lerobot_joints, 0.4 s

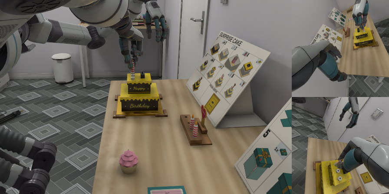R joints -17 129 63 134 82 -42 40, 579 -37 955, 4 5 -100, 64 76 6, 0, tips 22 45 153, 24 71 154, 9 56 78. L joints 99 49 -31 104 94 -95 -21, 716 240 1004, 0 0 -100, -37 93 0, 68, tips 22 -14 153, 30 -102 155, 6 -102 154. Torso joints 272. Base. Camera 487 -1012 1239, 14 91 -40, 99 -15 0
{"right_j1.pos": -16.9, "right_j2.pos": 129.5, "right_j3.pos": 62.8, "right_j4.pos": 134.2, "right_j5.pos": 82.2, "right_j6.pos": -41.9, "right_j7.pos": 40.3, "right_grip.pos": 0, "right_thumb_x.pos": 21.7, "right_thumb_y.pos": 44.9, "right_thumb_z.pos": 152.8, "right_index_x.pos": 24.3, "right_index_y.pos": 71.0, "right_index_z.pos": 154.3, "right_middle_x.pos": 9.0, "right_middle_y.pos": 55.6, "right_middle_z.pos": 78.4, "left_j1.pos": 98.8, "left_j2.pos": 48.5, "left_j3.pos": -31.2, "left_j4.pos": 103.5, "left_j5.pos": 93.7, "left_j6.pos": -94.9, "left_j7.pos": -20.7, "left_grip.pos": 57, "left_thumb_x.pos": 21.6, "left_thumb_y.pos": -13.7, "left_thumb_z.pos": 153.4, "left_index_x.pos": 30.0, "left_index_y.pos": -101.8, "left_index_z.pos": 154.6, "left_middle_x.pos": 5.8, "left_middle_y.pos": -102.3, "left_middle_z.pos": 154.4, "t1.pos": 271.7, "forward.pos": 0.0, "left.pos": 0.0, "turn_left.pos": 0.0}

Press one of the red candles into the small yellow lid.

{"right_j1.pos": -17.3, "right_j2.pos": 129.6, "right_j3.pos": 62.5, "right_j4.pos": 134.3, "right_j5.pos": 81.4, "right_j6.pos": -41.6, "right_j7.pos": 40.7, "right_grip.pos": 0, "right_thumb_x.pos": 24.7, "right_thumb_y.pos": 62.8, "right_thumb_z.pos": 146.9, "right_index_x.pos": 26.8, "right_index_y.pos": 53.2, "right_index_z.pos": 147.5, "right_middle_x.pos": 9.0, "right_middle_y.pos": 55.6, "right_middle_z.pos": 78.3, "left_j1.pos": 98.8, "left_j2.pos": 48.5, "left_j3.pos": -31.2, "left_j4.pos": 103.5, "left_j5.pos": 93.7, "left_j6.pos": -94.9, "left_j7.pos": -20.7, "left_grip.pos": 58, "left_thumb_x.pos": 21.4, "left_thumb_y.pos": -13.8, "left_thumb_z.pos": 153.4, "left_index_x.pos": 30.0, "left_index_y.pos": -101.7, "left_index_z.pos": 154.6, "left_middle_x.pos": 5.8, "left_middle_y.pos": -102.4, "left_middle_z.pos": 154.4, "t1.pos": 271.6, "forward.pos": 0.0, "left.pos": -0.1, "turn_left.pos": 0.0}
